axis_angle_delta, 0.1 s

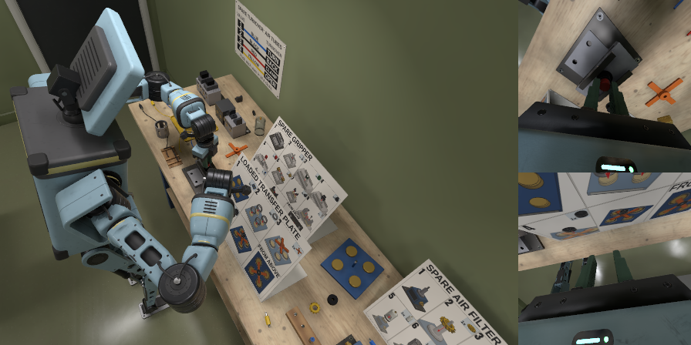R 325 -347 171, 0 0 -100, 0 -100 0, 31. L 414 -45 89, 1 0 -100, 87 50 1, 18. Base. Camera 81 -879 1170, 36 50 -79, 86 -51 6

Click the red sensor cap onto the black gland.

right position: 0.0 0.0 0.0
left position: 0.0 0.0 -0.1; rotation: 0.00 0.00 -1.00 0.5; gripper: 2.8
